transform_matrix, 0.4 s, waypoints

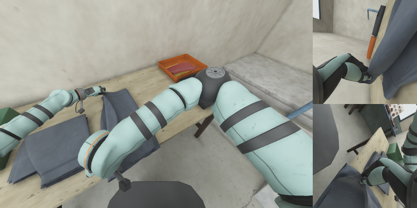R 240 172 902, 31 -10 -95, -34 92 -21, 0, tips 9 34 105, 16 43 105, 1 42 107. L 636 323 871, 64 -13 -75, -37 81 -45, 0, tips 13 -32 106, 19 -43 106, 3 -40 107. Base. Head 0 40. Camera 168 2 1320, 64 0 -77, 0 -100 0
right matrix: -0.889 -0.336 0.310 0.240 -0.382 0.918 -0.102 0.172 -0.250 -0.210 -0.945 0.902; gripper: 0.000; thumb: 0.009 0.034 0.105; index: 0.016 0.043 0.105; middle: 0.001 0.042 0.107
left matrix: -0.670 -0.369 0.644 0.636 -0.569 0.813 -0.127 0.323 -0.476 -0.451 -0.755 0.871; gripper: 0.000; thumb: 0.013 -0.032 0.106; index: 0.019 -0.043 0.106; middle: 0.003 -0.040 0.107
base: 0.000 0.000 0.000
head: 0.000 0.698

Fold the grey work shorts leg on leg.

right matrix: -0.892 -0.338 0.299 0.253 -0.379 0.921 -0.090 0.150 -0.245 -0.194 -0.950 0.949; gripper: 0.001; thumb: 0.015 0.059 0.094; index: 0.016 0.028 0.099; middle: 0.005 0.031 0.101
left matrix: -0.667 -0.387 0.637 0.640 -0.569 0.816 -0.100 0.315 -0.481 -0.429 -0.765 0.888; thumb: 0.013 -0.047 0.101; index: 0.017 -0.034 0.103; middle: 0.004 -0.034 0.103
